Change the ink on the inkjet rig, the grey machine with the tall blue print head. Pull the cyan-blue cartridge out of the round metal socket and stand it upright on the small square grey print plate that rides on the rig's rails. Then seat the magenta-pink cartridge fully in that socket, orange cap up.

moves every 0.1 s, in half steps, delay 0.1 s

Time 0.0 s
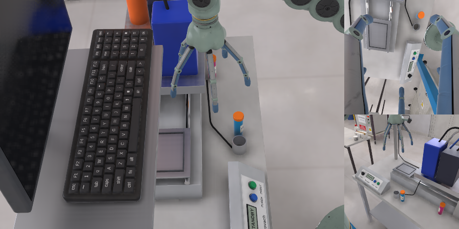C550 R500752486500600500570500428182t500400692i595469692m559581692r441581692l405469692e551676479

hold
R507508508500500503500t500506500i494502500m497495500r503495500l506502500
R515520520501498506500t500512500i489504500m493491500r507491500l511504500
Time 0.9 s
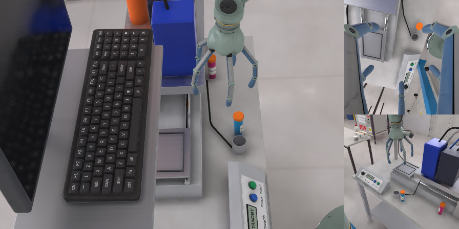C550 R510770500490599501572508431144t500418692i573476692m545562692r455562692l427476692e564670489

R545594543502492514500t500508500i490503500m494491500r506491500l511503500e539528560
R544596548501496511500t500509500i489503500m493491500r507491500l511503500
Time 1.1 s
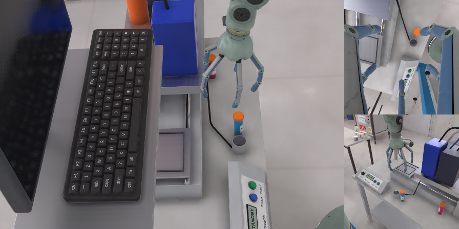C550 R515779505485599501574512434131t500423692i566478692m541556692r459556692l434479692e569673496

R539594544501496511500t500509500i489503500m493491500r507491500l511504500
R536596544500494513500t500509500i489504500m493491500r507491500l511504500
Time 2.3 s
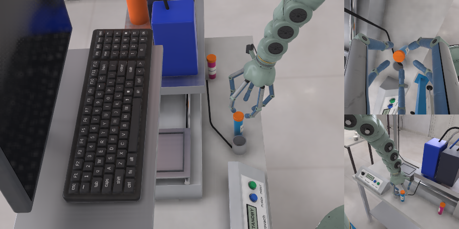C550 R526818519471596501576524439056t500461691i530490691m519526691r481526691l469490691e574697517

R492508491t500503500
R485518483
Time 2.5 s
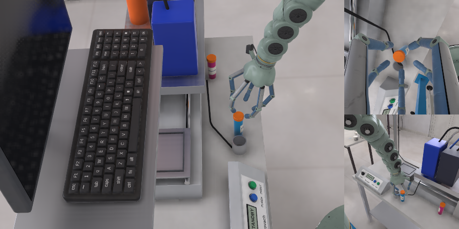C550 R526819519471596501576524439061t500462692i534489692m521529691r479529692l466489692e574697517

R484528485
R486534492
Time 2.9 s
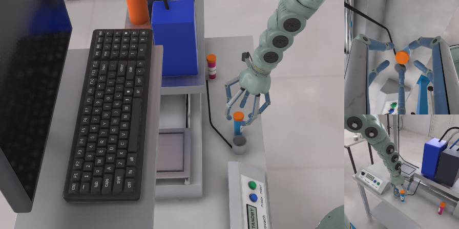C550 R523825517471596501576524439060t500463691i534489692m521529691r479529692l465489692e569701515

R497512500
hold
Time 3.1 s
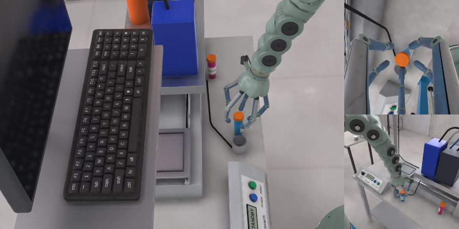C550 R522827517471596501576523439060t500463691i534489692m521529691r479529692l465489692e567704515

hold
hold
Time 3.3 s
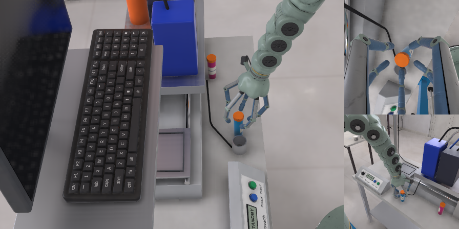C550 R522827517471596501576524439060t500463691i534489692m521529691r479529692l465489692e567704515

Rt500504500i496501500m498497500r503496500l504501500
Rt500505500i495502500m497496500r503495500l505502500
Rt500505500i495502500r503495500l505502500
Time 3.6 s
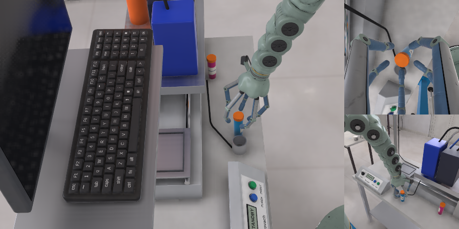C550 R522827517471596501576524439059t500464691i534489692m521529691r479528692l466489692e567704515

Rt500505500i495502500m497496500r503495500l505502500
Rt500505500i495502500m497496500r503495500l505502500
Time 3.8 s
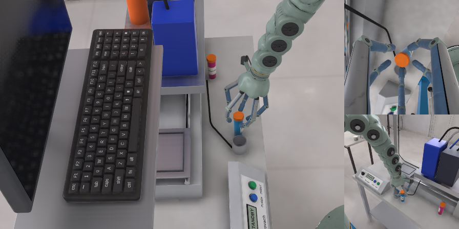C550 R522827517471596501576524439051t500468691i530490692m519526691r482525692l470490692e567704515

Rt500505500i495502500m497496500r503495500l505502500
Rt500505500i495502500m497496500r503495500l505502500
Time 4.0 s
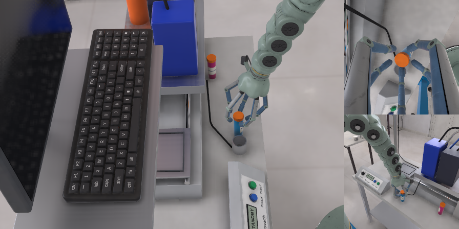C550 R522827517471596501576524439044t500472691i527491692m517523691r484522692l473491692e567704515

Rt500505500i495502500m497496500r503495500l505502500
Rt500505500i495502500m497496500r503495500l505502500
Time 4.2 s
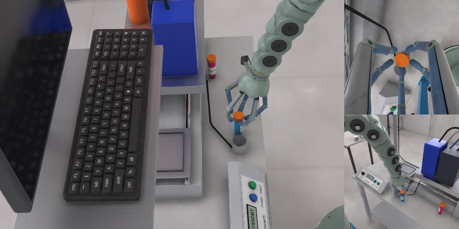C550 R522827517471596501576524439037t500475691i523492692m515521691r486519692l476492692e567704515

Rt500505500i494502500m497496500r501499500l505502500
Rt500501500i499500499m500499500l506502500
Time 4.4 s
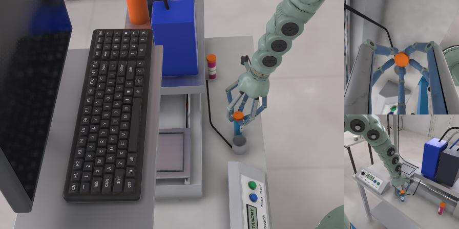C550 R522827517471596501576524439032t500478692i521493692m514519692r487517692l480493692e567704515

Rt500505498i491503496m495494497r506492496l508503497
Rt500512495i481506492m489485493r513482492l518506492
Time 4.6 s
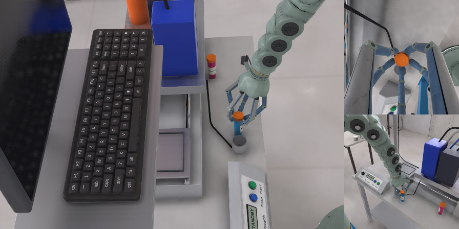C550 R522827517471596501576524439032t500478692i521493692m514519692r487518692l481494693e567704515

Rt500520492i471509488m483477488r518475487l526509487
Rt500520492i471510487m483477488r518475487l527509487
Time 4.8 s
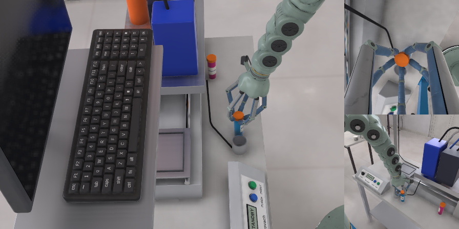C550 R522827517471596501576524439029t500480691i520493691m513518691r488516691l482494691e567704515

Rl526509488
hold
Ri472509488r518476488
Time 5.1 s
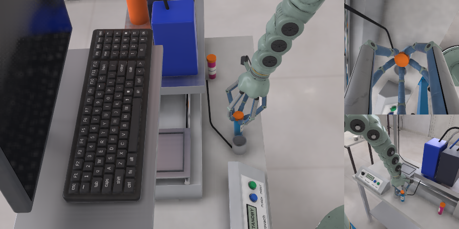C550 R522827517471596501576524439028t500480691i520493691m513517691r489516691l482494691e567704515

Rr518476488
R500494500
R498478499
R497458497
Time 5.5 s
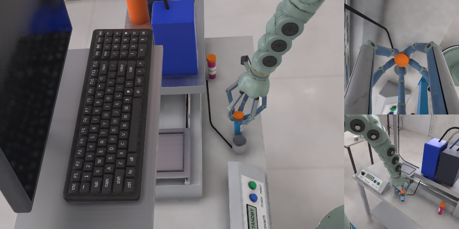C550 R522827517471596501576524439028t500480691i520493691m513517691r489516691l482494691e567704515

R495434493
R490418484
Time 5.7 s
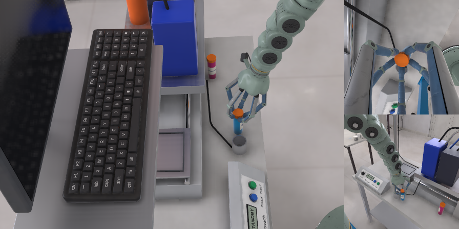C550 R522822516470596501576524439028t500480691i520493691m513517691r489516691l482494691e569700514

R474412469
R459420452
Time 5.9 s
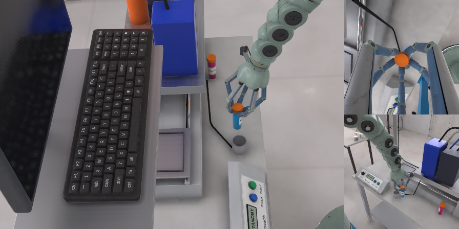C550 R521814515470595501575524439028t500480691i520493691m512517691r489516691l482494691e571694512

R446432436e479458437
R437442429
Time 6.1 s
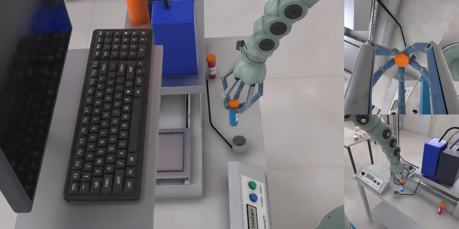C550 R518807512470595501575524439028t500480691i520493691m512517691r489516691l482494691e572688508

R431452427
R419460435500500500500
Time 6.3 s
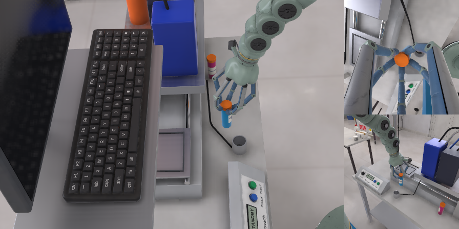C550 R510799503471596501576524439028t500480691i520493691m512517691r489516691l482494691e568684500

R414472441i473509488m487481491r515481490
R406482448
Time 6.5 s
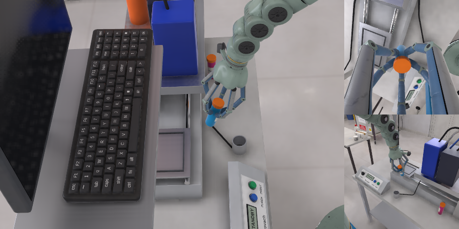C550 R502794496471596501576523439023t500481691i519494691m511515689r491513690l484495690e563684494

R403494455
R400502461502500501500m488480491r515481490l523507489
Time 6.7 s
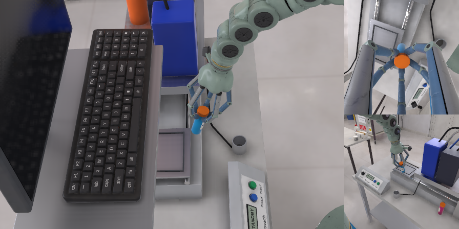C550 R492792490472596500576522439023t500481691i519494691m511515690r491513690l484495690e557686488

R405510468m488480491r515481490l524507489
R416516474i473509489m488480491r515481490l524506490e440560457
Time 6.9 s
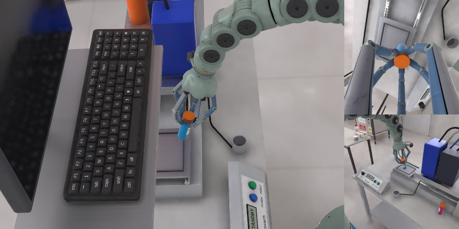C550 R482792486473596500576522439023t500481691i519494691m511515690r491513690l484495690e549692481

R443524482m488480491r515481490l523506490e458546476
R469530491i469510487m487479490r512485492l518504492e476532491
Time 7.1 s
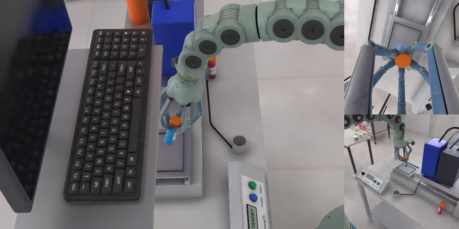C550 R472793483473596500576522439021t500481690i522493692m511515690r492511690l487496689e542699476

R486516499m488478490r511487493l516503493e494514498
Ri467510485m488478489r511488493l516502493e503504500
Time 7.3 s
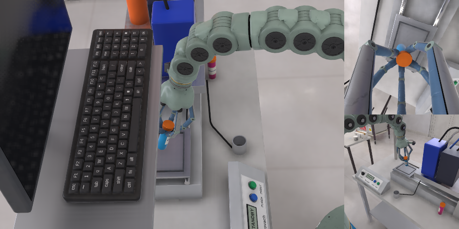C550 R469795482473596501576522439021t500481690i523492693m511515690r493510689l489496689e539703475

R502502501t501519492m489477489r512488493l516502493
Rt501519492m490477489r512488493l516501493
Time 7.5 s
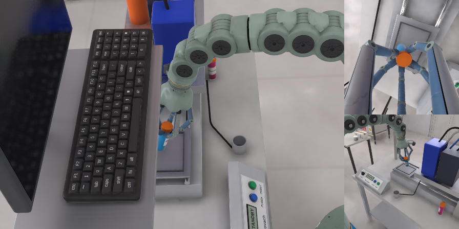C550 R468797482472596501576523439021t500481690i523493693m511515690r493510689l488496689e539703474

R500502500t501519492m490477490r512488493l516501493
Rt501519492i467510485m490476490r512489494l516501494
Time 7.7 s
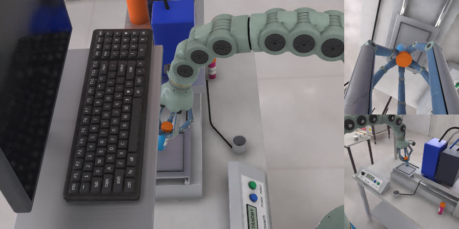C550 R468797481472596501576523439021t500481690i523493693m511515690r493510689l488496689e539703474

R504502501501500498500t501519492m491476490r512489494l516500494
R507506501502500491500t501519492i467510485m491476490r512490494l516500495
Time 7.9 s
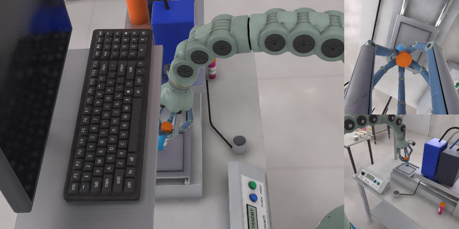C550 R468797481472596501576523439021t500481690i523493693m511515690r493510690l488496689e539703474

R513508500504500485500t501519492i467510485m491475490r512490494l515500495
R514512498504500483500t501520491i466510484m491475489r512490494l515499494
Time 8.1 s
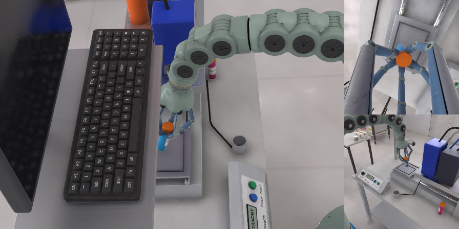C550 R469797482474597501577521439021t500481690i523493693m511515690r493510690l488496689e538704474

R514508498504500483500t501520491i466510484m491475489r512491494l515499494
R513510500504500485500t501519492i466510484m491474489r512491494l515499494
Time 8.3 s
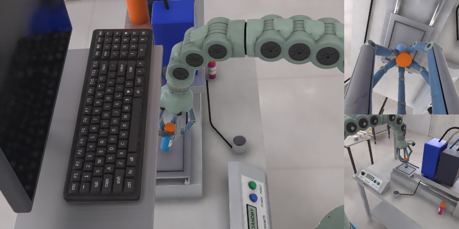C550 R471798481480598503578517440021t500481690i523493693m511515690r492510690l488496689e536707472

R507508498502500491500t501518492m491474489r512492495l514498495
R505502497501500496500t501518492m492474489r512492495l514498495
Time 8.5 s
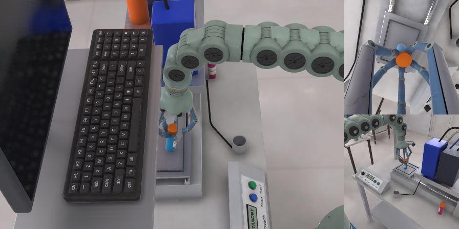C550 R473799482485599504579514440021t500482690i523493692m511515690r492510690l488496689e534711471

Rt501518492m492474489r512493495l514498495
Rt501519493i466510484m492473489r512493496l513497496
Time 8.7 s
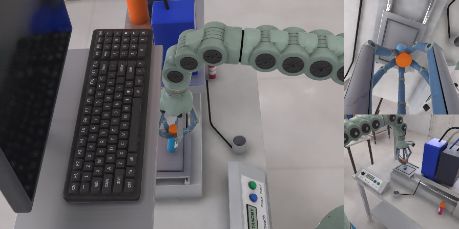C550 R474800481488599504579512440021t500481690i523493692m511515690r492511690l488496689e533713471

Rt501519493m492473489r512493496l513497496
R499500502t501519493i466510484m492473489r512494496l513497496
